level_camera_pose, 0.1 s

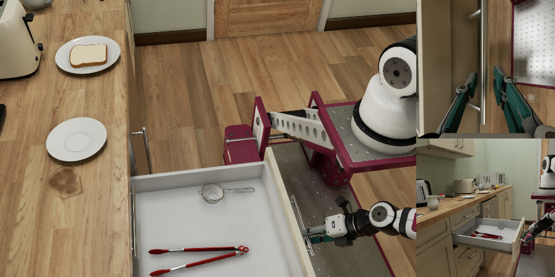R 290 1023 550, -62 75 22, 78 61 12, 30. Camera 1055, 1 74 67, 100 -1 0
R572756387438575522578561512030

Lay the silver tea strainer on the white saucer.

R573755387
